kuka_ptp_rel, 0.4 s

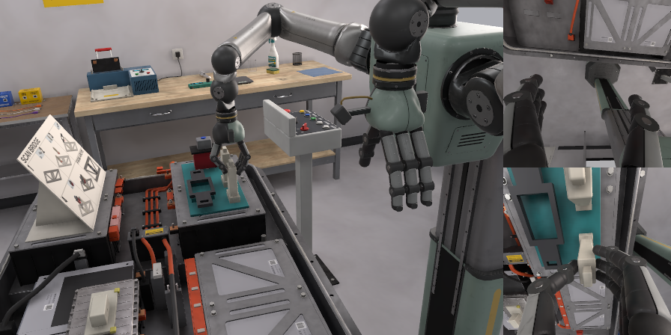R joints 116 56 -123 115 -74 8 -35, 469 -315 224, 0 0 -100, -100 -1 0, 19, tips 0 -19 144, 23 17 146, 0 18 146, -23 18 146. L joints 164 59 -123 143 -84 48 -104, 309 274 436, 0 -1 -100, 0 -100 1, 126, tips 0 76 145, 23 -74 147, 0 -74 147, -23 -74 147. Torso joints 918. Base. Camera 637 835 741, -18 -90 -41, -97 22 -6

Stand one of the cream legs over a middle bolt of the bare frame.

R: PTP_REL {A1 0.72, A2 0.07, A3 0.43, A4 0.18, A5 -0.78, A6 0.69, A7 0.10}
R: GRIP(4.4)
R: SET_thumb({thumb_x 0.0, thumb_y 1.8, thumb_z -0.7})
R: SET_index({index_x 0.0, index_y -1.7, index_z -0.3})
R: SET_middle({middle_x 0.0, middle_y -2.1, middle_z -0.3})
R: SET_ring({ring_x 0.0, ring_y -2.1, ring_z -0.6})
L: PTP_REL {A1 0.05, A2 0.06, A3 0.01, A4 0.06, A5 -0.03, A6 0.03, A7 0.01}
